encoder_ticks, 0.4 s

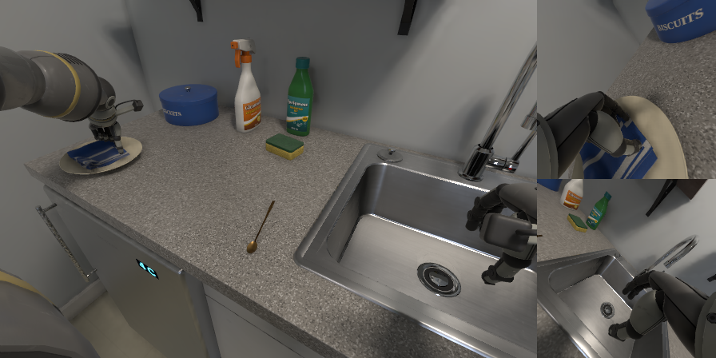R joints 123 44 -85 139 -123 88 -94, 539 -60 1061, 17 4 -98, 97 17 18, 51, tips 12 7 104, 20 71 105, 6 71 105, -8 34 55, -18 32 50. L joints -37 119 12 49 105 -40 56, 599 745 931, 0 0 -100, -36 -93 0, 22, tips 12 -16 105, 13 -64 105, 5 -37 62, -8 -34 55, -18 -33 50. Torso joints 177. Camera 256 45 1288, 70 42 -58, 52 -86 0
3447,2544,1076,3628,647,3050,975,51,12,7,104,20,71,105,6,71,105,-8,34,55,-18,32,50,1627,3399,2186,2600,3244,1595,2684,22,12,-16,105,13,-64,105,5,-37,62,-8,-34,55,-18,-33,50,177

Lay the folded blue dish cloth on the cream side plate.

3448,2543,1077,3628,648,3051,976,51,12,8,104,21,70,105,6,70,106,-8,34,55,-17,32,50,1647,3398,2167,2626,3224,1601,2711,35,14,-5,105,13,-69,105,5,-37,63,-8,-34,55,-18,-33,50,177
